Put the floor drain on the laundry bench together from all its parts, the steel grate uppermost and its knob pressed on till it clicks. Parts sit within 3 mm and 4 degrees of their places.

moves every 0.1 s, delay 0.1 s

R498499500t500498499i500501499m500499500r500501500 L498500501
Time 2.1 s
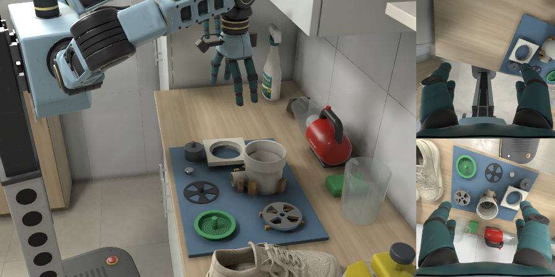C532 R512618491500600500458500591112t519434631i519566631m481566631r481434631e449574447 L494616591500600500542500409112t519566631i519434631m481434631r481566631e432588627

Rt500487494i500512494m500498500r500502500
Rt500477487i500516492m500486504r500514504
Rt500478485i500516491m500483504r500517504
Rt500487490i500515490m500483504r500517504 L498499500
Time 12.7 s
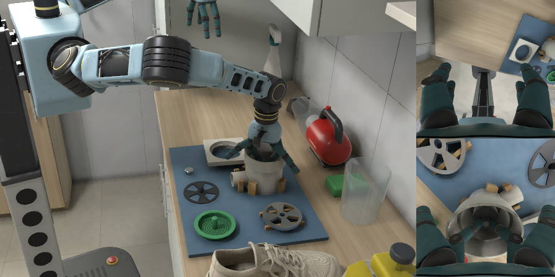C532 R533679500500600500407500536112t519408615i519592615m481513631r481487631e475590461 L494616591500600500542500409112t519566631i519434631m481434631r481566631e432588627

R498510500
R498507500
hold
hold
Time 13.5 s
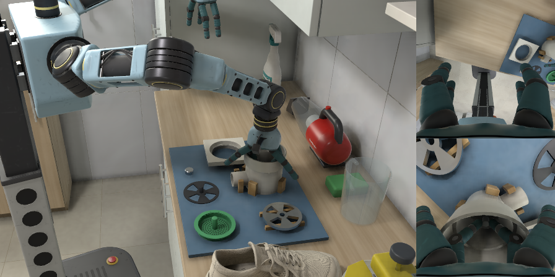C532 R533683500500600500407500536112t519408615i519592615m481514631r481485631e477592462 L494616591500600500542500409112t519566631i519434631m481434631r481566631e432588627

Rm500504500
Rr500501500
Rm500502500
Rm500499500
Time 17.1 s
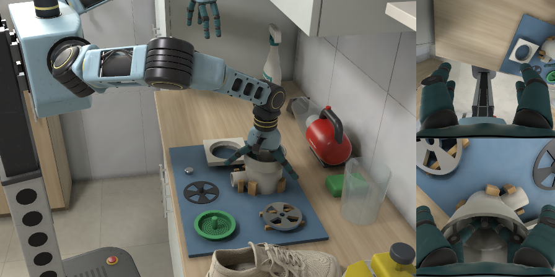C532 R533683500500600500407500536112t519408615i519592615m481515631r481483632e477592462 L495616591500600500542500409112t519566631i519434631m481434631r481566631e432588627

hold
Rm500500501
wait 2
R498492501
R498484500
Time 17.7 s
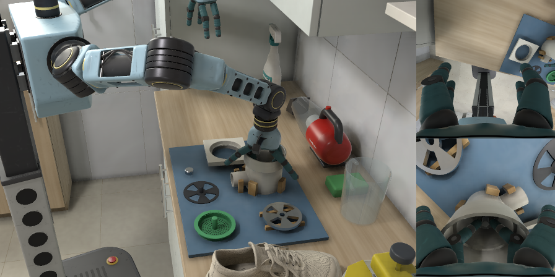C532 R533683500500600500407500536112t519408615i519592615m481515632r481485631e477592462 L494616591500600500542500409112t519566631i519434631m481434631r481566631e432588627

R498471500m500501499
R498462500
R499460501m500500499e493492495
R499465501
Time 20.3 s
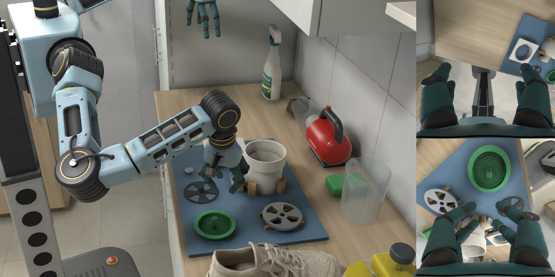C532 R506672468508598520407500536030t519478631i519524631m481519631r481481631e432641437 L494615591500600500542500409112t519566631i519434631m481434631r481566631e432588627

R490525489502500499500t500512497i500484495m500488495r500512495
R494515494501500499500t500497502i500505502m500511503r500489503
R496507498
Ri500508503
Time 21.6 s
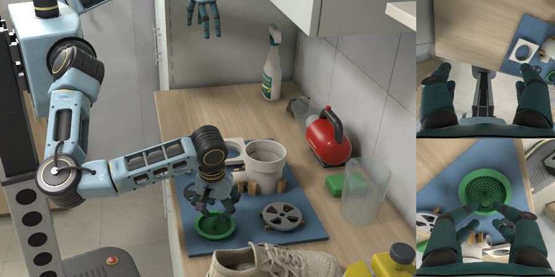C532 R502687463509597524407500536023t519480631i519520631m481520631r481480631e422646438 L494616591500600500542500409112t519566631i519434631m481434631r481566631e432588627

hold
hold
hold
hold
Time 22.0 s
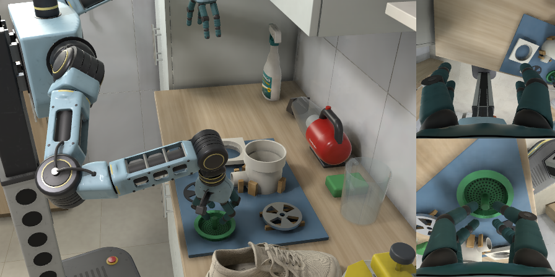C532 R502689463509597524407500536023t519480631i519520631m481520631r481480631e422646438 L494616591500600500542500409112t519566631i519434631m481434631r481566631e432588627

Rt500504500i500496500m500495500r500504500
hold
Rt500504500i500496500m500495500r500504500
Rt500504500i500496500m500495500r500504500
R499499500501500500500t500504500i500496500m500495500r500504500
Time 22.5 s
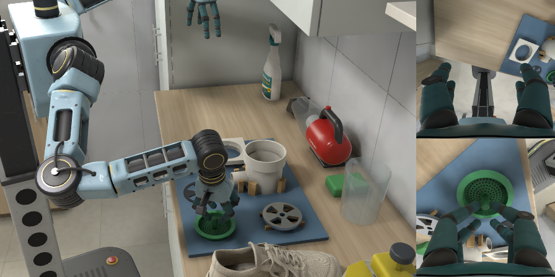C532 R502689463509597524407500536014t519485631i519515631m481514631r481485631e422646438 L494616591500600500542500409112t519566631i519434631m481434631r481566631e432588627

Rt500505500i500496500m500495500r500504500
Rt500499500i500501500r500504500
Rt500502499i500496499m500497499r500502499
Rt500506497i500490496m500492496r500507497
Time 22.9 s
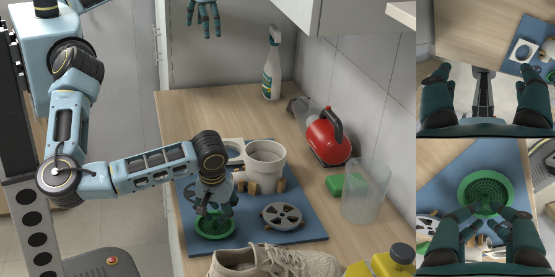C532 R502688463509597524407500536012t519486631i519515631m481510631r481489631e422646438 L494616591500600500542500409112t519566631i519434631m481434631r481566631e432588627

Rt500510496i500484493m500487493r500512494
Rt500510496i500484493m500488494r500512495
Rt500510496
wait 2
R499492502
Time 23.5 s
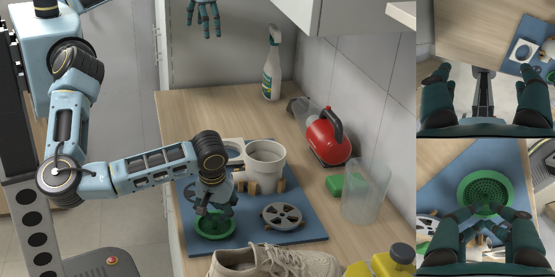C532 R502689463509597525407500536008t519488630i519513630m481505628r481493629e422646438 L494616591500600500542500409112t519566631i519434631m481434631r481566631e432588627

R502483505
R509470515
R516461524
R522455532
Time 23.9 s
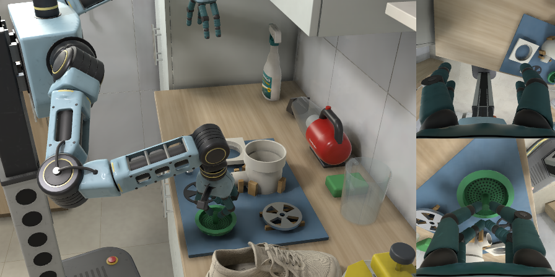C532 R504684464509597525407500536008t519488630i519513630m481505628r481493629e424645438 L494616591500600500542500409112t519566631i519434631m481434631r481566631e432588627

R525453536
R527453539
R528454540
R529457542
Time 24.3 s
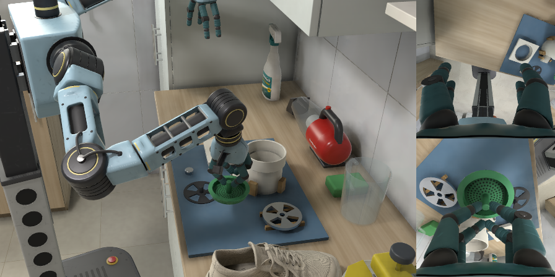C532 R512668476509597524407500536008t519488630i519513630m481505628r481493629e439637436 L495616591500600500542500409112t519566631i519434631m481434631r481566631e432588627

R531461543
R533468546
R535477547e539413525
R535492547e538428536
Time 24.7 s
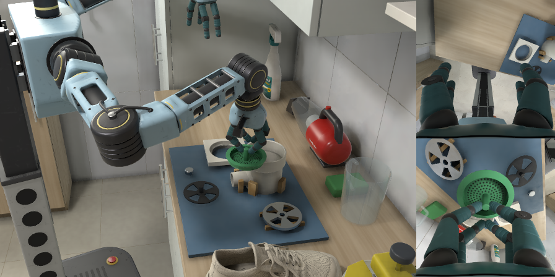C532 R524655491508597524406499535008t519488630i519513630m481505628r481493629e455614438 L494616591500600500542500409112t519566631i519434631m481434631r481566631e432588627

R532507546
R523519534501500498500
R513525520
R504521508
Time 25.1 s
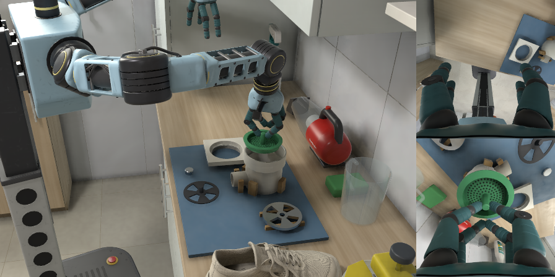C532 R535656506508597523407499536008t519488630i519513630m481505628r481493629e467593450 L495616591500600500542500409112t519566631i519434631m481434631r481566631e432588627

R500513502
hold
hold
hold
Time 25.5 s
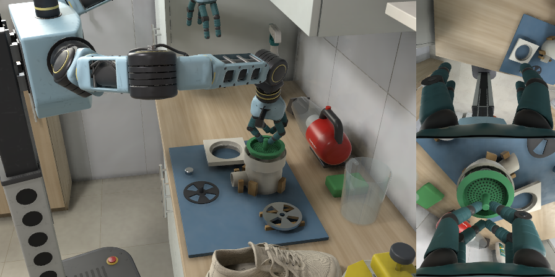C532 R537661508509597524407500536008t519488630i519513630m481505628r481493629e469593452 L494615590500600500542500409112t519566631i519434631m481434631r481566631e432588627

hold
hold
hold
R498505499501500500500
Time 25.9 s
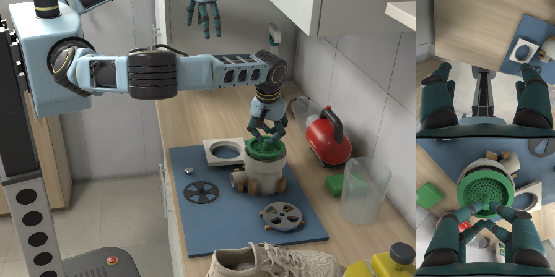C532 R537661508509597524407500536008t519488630i519513630m481505628r481493629e469593452 L494616591500600500542500409112t519566631i519434631m481434631r481566631e432588627

R498511499501500501500
R499517500
R499520501
R498520501
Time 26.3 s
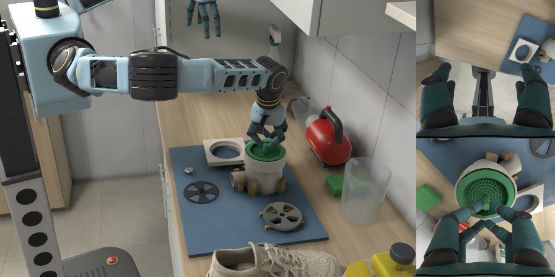C532 R537666508508596525407499536008t519488630i519513630m481505628r481493629e470594452 L494616591500600500542500409112t519566631i519434631m481434631r481566631e432588627

R498518500
R498512500
R498508500
hold
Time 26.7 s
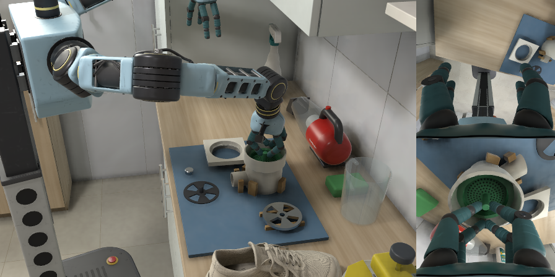C532 R537672508508596525407499536008t519488630i519513630m481505628r481493629e471595453 L494616591500600500542500409112t519566631i519434631m481434631r481566631e432588627

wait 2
Rt500507498i500488495m500493497r500507497
Rt500502499i500496498m500498499r500502499
Rt500499500i500501500m500501500r500499500
Rt500497500i500503500m500503500r500497500
Rt500497500i500503500m500503500r500497500
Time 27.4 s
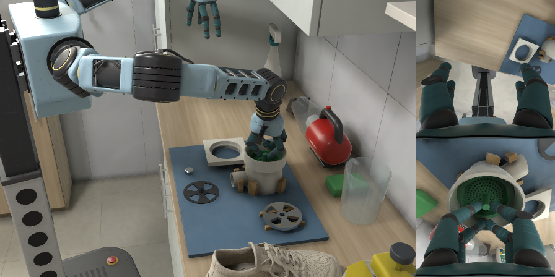C532 R537673508508596525407499536012t519486631i519515631m481507629r481492629e471595453 L494616591500600500542500409112t519566631i519434631m481434631r481566631e432588627

hold
Ri500501500m500506501r500496501
Rt500499500i500501500m500507501r500495501
Rm500507501r500494501
Rt500499500m500505501r500495501
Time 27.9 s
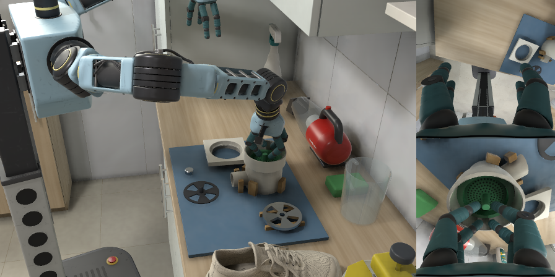C532 R537673508508596525407499536017t519484631i519517631m481513630r481487630e471595453 L494616591500600500542500409112t519566631i519434631m481434631r481566631e432588627

Rm500503501r500497501
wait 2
R498492500
R498483501
R498473503499498500500
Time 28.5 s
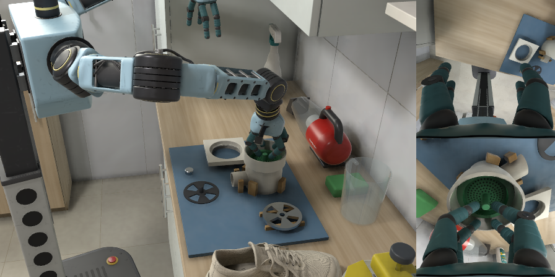C532 R537672508508596525407499536018t519483631i519517631m481517631r481483631e471595453 L494616591500600500542500409112t519566631i519434631m481434631r481566631e432588627

R497469509497495500500
R494476527495491500500
R489489545493487500500e518483533
R480506553491485501500e521486538
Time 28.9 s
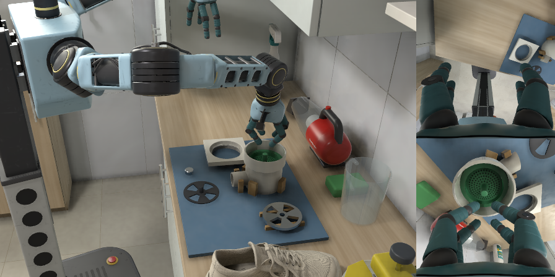C532 R536663513507597522404500529018t519483631i519517631m481517631r481483631e473589458 L494615590500600500542500409112t519566631i519434631m481434631r481566631e432588627

R471520550491484501500
R463530540491484501500
R457536531491484501500
R456539524492484500500
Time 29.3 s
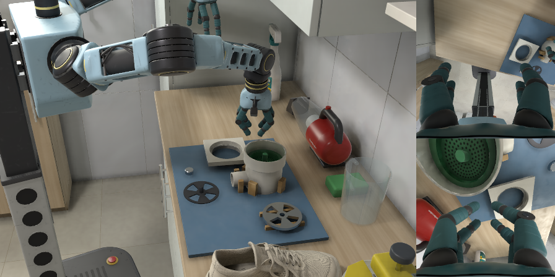C532 R529668528503599513401501513018t519483631i519517631m481517631r481483631e478587467 L495616591500600500542500409112t519566631i519434631m481434631r481566631e432588627

R459539520493485500500
R467535516494487501500
R475529512495490501500
R485519507497493500500
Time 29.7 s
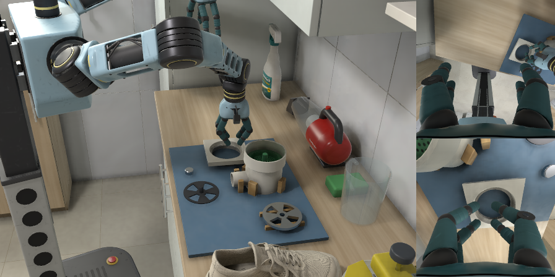C532 R515682535501600503400501495018t519483631i519517631m481517631r481483631e482586477 L494615591500600500542500409112t519566631i519434631m481434631r481566631e432588627

R491510503
R496504501
R498501500500500500500
hold
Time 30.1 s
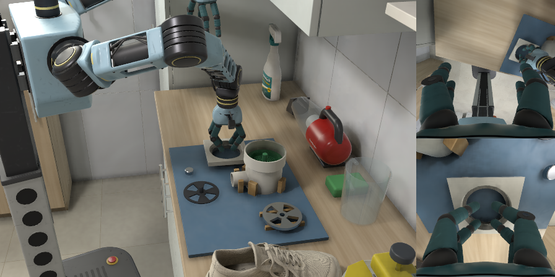C532 R511687537500600500401500488018t519483631i519517631m481517631r481483631e483587481 L494616591500600500542500409112t519566631i519434631m481434631r481566631e432588627

hold
hold
Rt500495502i500505502m500505502r500495502
Rt500476504i500524504m500524504r500476504
Rt500449498i500549498m500549498r500451498
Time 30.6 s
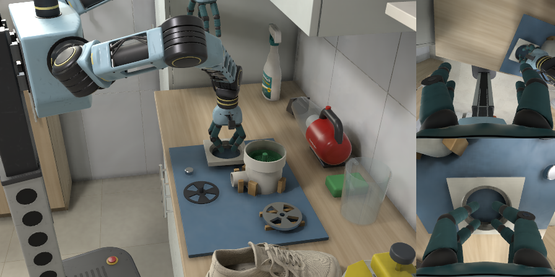C532 R511687537500600500401500489024t519479632i519520632m481520632r481480632e483587481 L494616591500600500542500409112t519566631i519434631m481434631r481566631e432588627

Rt500440487i500564485m500564485r500436485
Rt500451480i500555478m500555478r500445478
Rt500471482i500534481m500534481r500466481
hold
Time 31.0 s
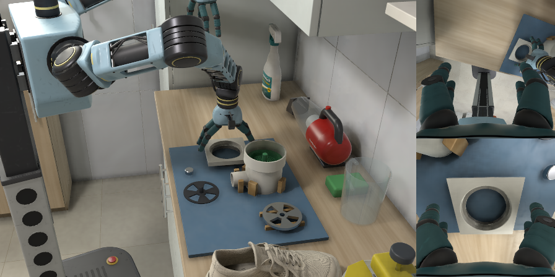C532 R511687537500600500401500489112t519414620i519585620m481585620r481415620e483587481 L494616591500600500542500409112t519566631i519434631m481434631r481566631e432588627

hold
hold
R498503501t500513509i500487509m500487509r500513509
R498508501499500500500i500487509m500487509r500513509
R498511500t500513508i500487508m500487508r500513508e504509504
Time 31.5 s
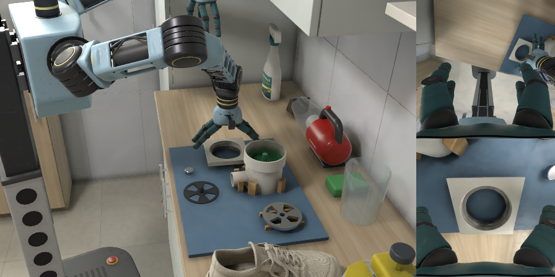C532 R511688537500600500401500489112t519409615i519591616m481591616r481409616e484588481 L494616591500600500542500409112t519566631i519434631m481434631r481566631e432588627

R499512500t500500499i500499501m500499501r500501501
R499510500t500503501i500494503m500494503r500506503
R499507500t500502501i500496502m500496502r500503502
Rt500507504i500490505m500490505r500510505
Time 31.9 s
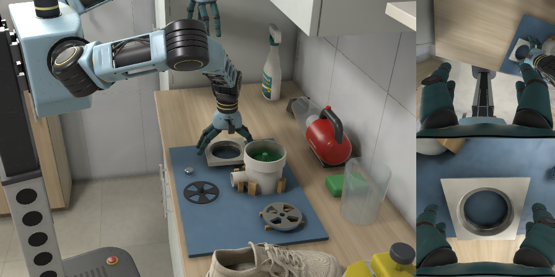C532 R511692537500600499401500489112t519418621i519581622m481581623r481419623e485590482 L494616591500600500542500409112t519566631i519434631m481434631r481566631e432588626

Rt500502502i500499500m500500499r500500499
Ri500502499m500502499r500498499
hold
Ri500502499
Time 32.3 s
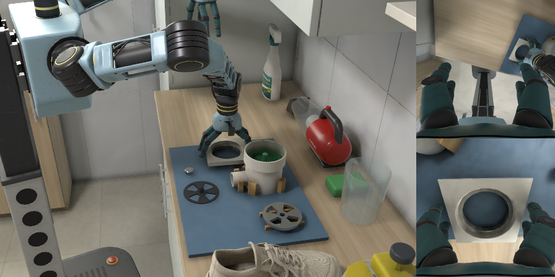C532 R511693537500600499401500489112t519423624i519576625m481576624r481424625e485590483 L494616591500600500542500409112t519566631i519434631m481434631r481566631e432588626

hold
Rt500513507i500488507m500488507r500513507
Rm500487507r500514507
Rt500512505i500488506m500488506r500513506
Rt500501500i500497501m500497501r500503501
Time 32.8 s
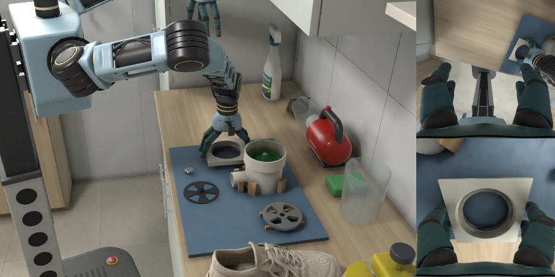C532 R511693537500600499401500489112t519430629i519571628m481571628r481429628e485590483 L494616591500600500542500409112t519566631i519434631m481434631r481566631e432588626

Rt500507502i500487504m500487504r500512504
Rt500514504i500477506m500476506r500523506
Rt500516505i500475507m500474507r500525507
Rt500516505i500476506r500525506
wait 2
R499493501
R500484501500499500500
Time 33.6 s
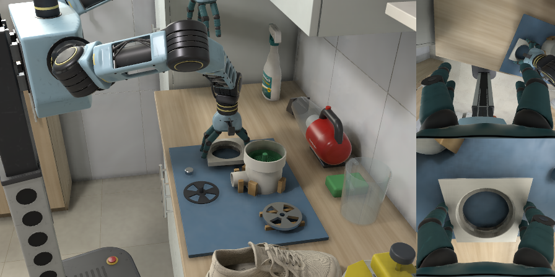C532 R511692537500600500401500489112t519432629i519569629m481569629r481432629e485590482 L494616591500600500542500409112t519566631i519434631m481434631r481566631e432588626

R504469504
R508456507
R512446509500499500500
R515442508
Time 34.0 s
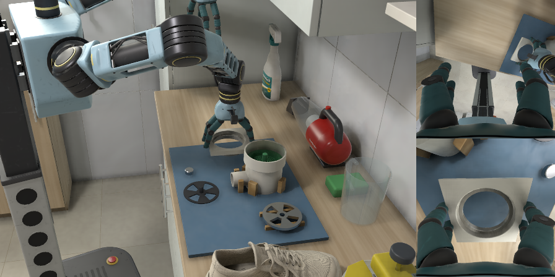C532 R513682538500600500401500488112t519432629i519569629m481569629r481432629e483587481 L494616591500600500542500409112t519566631i519434631m481434631r481566631e432588626

R519446496
R524453482500499500500e492495484
R526466465
R526478453500499500500
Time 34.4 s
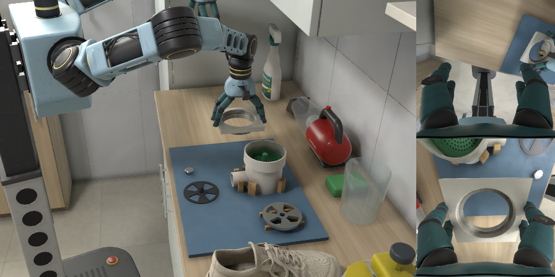C532 R521664536500600500401500487112t519432629i519569629m481569629r481432629e480582477 L494616591500600500542500409112t519566631i519434631m481434631r481566631e432588626

R525489446499499500500
R524495443499499500500
R522498445499499500500
R520501448499499500500
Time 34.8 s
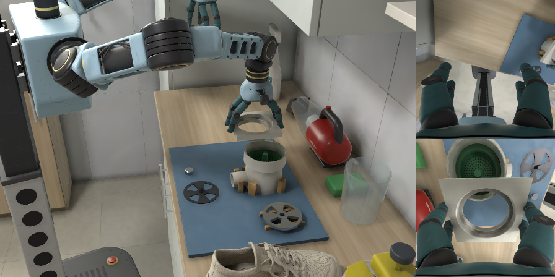C532 R530660517500600501401500485112t519432629i519569629m481569629r481432629e476584467 L494616591500600500542500409112t519566631i519434631m481434631r481566631e432588626

R515506461
R509511475e500511492
R503511488
R500508495
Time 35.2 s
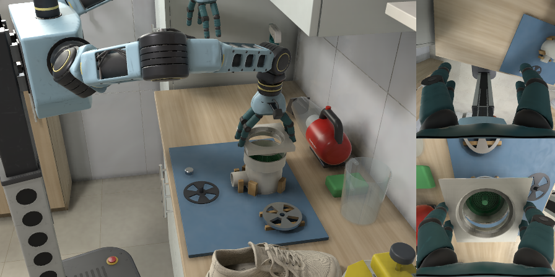C532 R535663504499600500401499484112t519432629i519569629m481569629r481432629e475589461 L494615591500600500542500409112t519566631i519434631m481434631r481566631e432588627

R499504499
hold
hold
hold
R498502500500499499500
